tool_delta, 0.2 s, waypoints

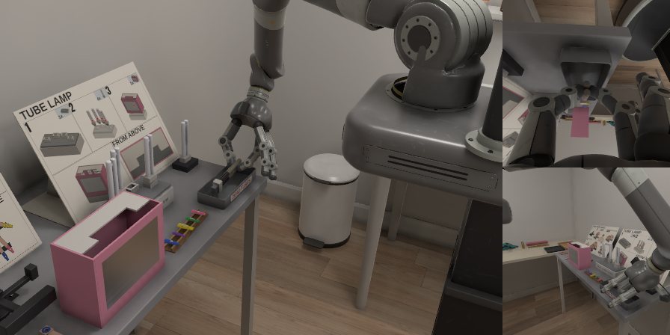R -11 704 1306, -26 81 -53, 89 0 -45, 3, tips 0 -15 175, 30 95 176, 0 11 178, -30 94 176. Camera 765, 2 48 88, 100 -4 0

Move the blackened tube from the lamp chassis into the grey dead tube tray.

R503500505500500500497t500513494i500501500m500477489r500501500
